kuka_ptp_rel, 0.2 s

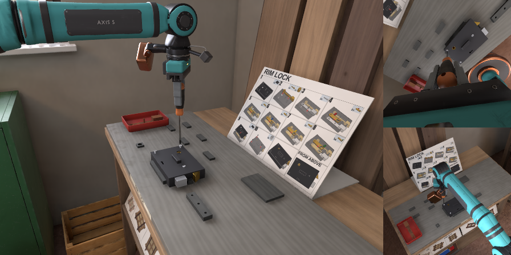R joints -3 9 81 0 89 -143, 750 36 216, 1 1 -100, -56 -83 -1, 33. Camera 464 -708 478, 37 84 -41, 92 -40 0

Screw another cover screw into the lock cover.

PTP_REL {A1 -0.23, A2 0.02, A3 0.02, A4 -0.32, A5 -0.04, A6 -11.38}
GRIP(23.4)
